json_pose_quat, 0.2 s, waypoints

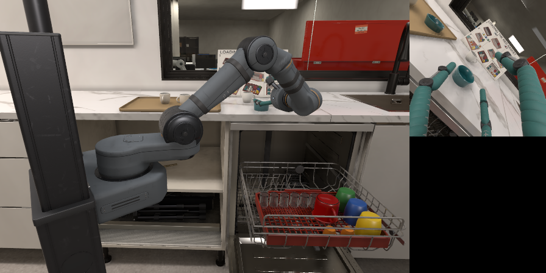R 718 81 789, 43 90 -6, 3 6 100, 106. Base. Camera -113 -624 958, 55 77 -33, 81 -58 0
{"arm": {"position": [0.718, 0.081, 0.789], "rotation": [0.151, 0.162, 0.711, 0.667], "gripper": 0.106}, "base": [0.000, 0.000, 0.000]}

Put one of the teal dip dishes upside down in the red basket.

{"arm": {"position": [0.723, 0.090, 0.781], "rotation": [0.148, 0.159, 0.712, 0.668], "gripper": 0.102}}
